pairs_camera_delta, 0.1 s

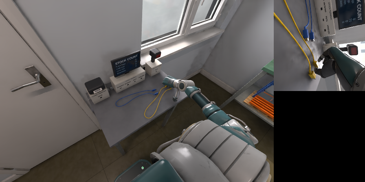R 243 -51 862, 21 7 98, -87 -45 22, 12, tips 15 27 125, 16 66 125, 6 43 75, -10 40 66, -21 39 60. Base. Head -33 52. Camera 673, 0 -61 -79

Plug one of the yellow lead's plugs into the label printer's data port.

position x=-1 y=+5 z=+6 rotation rx=+3.9 ry=+2.3 rz=-1.8 grip=+1 thumb thumb_x=+1 thumb_y=+0 thumb_z=+0 index index_x=+0 index_y=+0 index_z=+0 middle middle_x=+0 middle_y=+0 middle_z=+0 ring ring_x=+0 ring_y=+0 ring_z=+0 little little_x=+0 little_y=+0 little_z=-1 | base forward=+0 left=+0 turn_left=+0.0
